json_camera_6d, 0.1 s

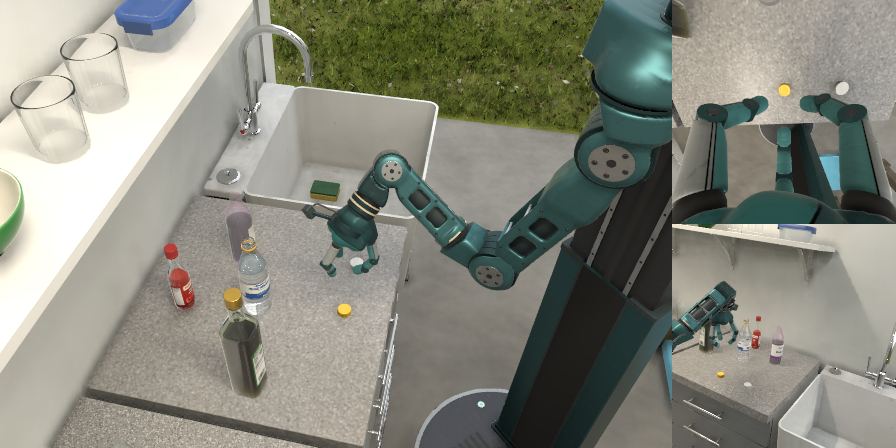R 15 82 1270, -16 66 73, 70 -45 56, 44, tips 0 -30 152, 26 15 152, -26 15 152. Camera 1120, -1 -71 -71
{"arm": {"position": [0.015, 0.082, 1.270], "rotation": [-0.697, -0.600, 0.392, 0.699, -0.447, 0.559], "gripper": 0.044, "thumb": [0.000, -0.030, 0.152], "index": [0.026, 0.015, 0.152], "middle": [-0.026, 0.015, 0.152]}}

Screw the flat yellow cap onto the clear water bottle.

{"arm": {"position": [0.017, 0.089, 1.279], "rotation": [-0.696, -0.603, 0.391, 0.700, -0.447, 0.557], "gripper": 0.044, "thumb": [0.000, -0.030, 0.152], "index": [0.027, 0.015, 0.151], "middle": [-0.026, 0.015, 0.152]}}
